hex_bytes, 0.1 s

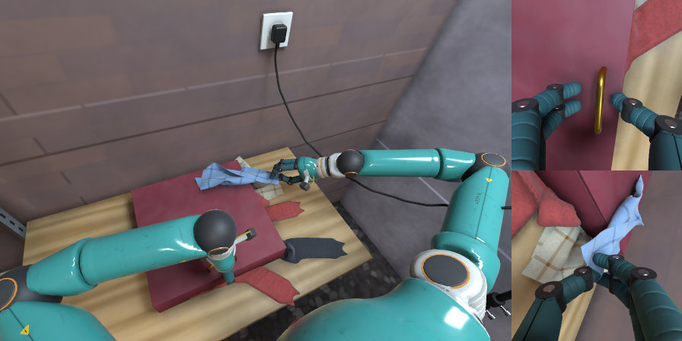R 116 612 517, -78 57 25, -54 -82 18, 0, tips 0 -2 145, 12 4 148, -12 3 146. L -31 620 234, 2 99 16, 43 14 -89, 34, tips 0 25 145, 12 -26 147, -12 -26 147. Base. Camera 1447, 6 75 65, 100 -8 0

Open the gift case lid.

800800800800800800FFF800800800800800800800800800800800800800800800B3280081680C800800800800800800800800800
